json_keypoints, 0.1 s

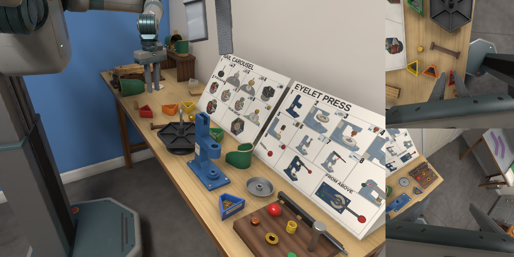R 457 -557 491, 0 -42 -91, -57 -74 34, 128. L 414 98 158, 1 0 -100, -89 -46 0, 25. Base. Camera 331 -933 574, 21 83 -52, 97 -24 1
{"right": {"points": [457.3, -506.7, 600.1, 499.8, -502.0, 465.7, 415.1, -612.2, 516.6]}, "left": {"points": [412.9, 98.5, 278.5, 393.6, 87.8, 158.4, 433.4, 108.7, 158.6]}, "base": [0.0, 0.0, 0.000]}

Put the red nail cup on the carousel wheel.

{"right": {"points": [457.4, -506.4, 600.1, 499.9, -502.1, 465.7, 415.1, -612.1, 516.9]}, "left": {"points": [400.4, 138.1, 263.8, 380.8, 131.8, 143.8, 420.9, 143.9, 143.9]}}
